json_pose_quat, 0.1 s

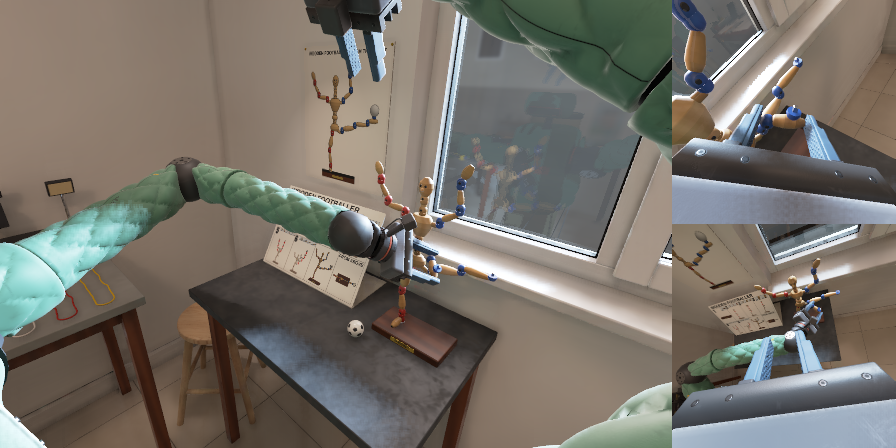R 625 -74 648, 61 19 -77, 12 -98 -15, 32. L 822 -126 263, 74 -50 -44, -66 -48 -58, 58. Camera 216 -413 630, 66 63 -39, 70 -72 2
{"right": {"position": [0.625, -0.074, 0.648], "rotation": [0.092, -0.939, -0.029, -0.329], "gripper": 0.032}, "left": {"position": [0.822, -0.126, 0.263], "rotation": [0.029, -0.679, 0.511, -0.527], "gripper": 0.058}}

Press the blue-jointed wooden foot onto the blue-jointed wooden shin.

{"right": {"position": [0.624, -0.074, 0.647]}, "left": {"position": [0.828, -0.152, 0.276], "rotation": [0.020, -0.711, 0.433, -0.554], "gripper": 0.048}}
